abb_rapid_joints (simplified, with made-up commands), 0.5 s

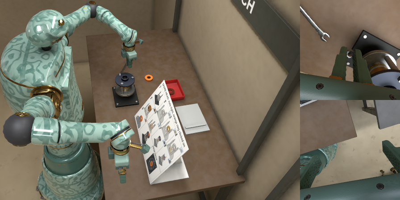R joints 12 129 -17 115 148 -82 33, 330 -465 319, 0 0 -100, 0 -100 0, 110. L joints 85 62 -90 115 113 -101 104, 413 293 148, 0 0 -100, 34 -94 0, 12. Torso joints 391. Base. Camera 322 -1011 1290, 12 66 -74, 99 -12 5
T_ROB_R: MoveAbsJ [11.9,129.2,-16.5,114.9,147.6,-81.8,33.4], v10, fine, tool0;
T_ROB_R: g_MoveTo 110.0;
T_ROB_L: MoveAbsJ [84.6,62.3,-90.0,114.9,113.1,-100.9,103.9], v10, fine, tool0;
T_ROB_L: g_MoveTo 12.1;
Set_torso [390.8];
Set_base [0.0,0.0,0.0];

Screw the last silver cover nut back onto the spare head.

T_ROB_L: MoveAbsJ [95.0,57.0,-94.0,128.5,121.3,-105.6,143.2], v200, fine, tool0;
T_ROB_L: g_MoveTo 7.1;
Set_base [0.0,0.1,0.0];
